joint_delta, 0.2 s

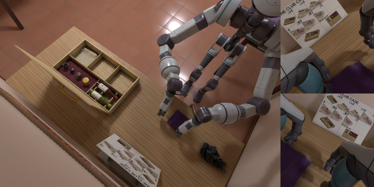R joints 65 34 -44 97 31 -74 45, 812 -153 874, 0 11 -99, 100 -3 0, 30, tips 21 33 153, 29 83 155, 6 83 155. L joints 77 23 -58 82 36 -70 35, 860 24 862, -4 1 -100, -97 24 4, 9, tips 22 -45 151, 30 -73 153, 6 -77 153. Torso joints 479. Base. Camera 1336 -141 2197, -37 -17 -91, -58 81 8

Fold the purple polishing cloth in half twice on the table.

R500501501501501500499501t500501500i500500500m500499500 L496500500497497506500498t500495499i500503500m500503500 B500500500
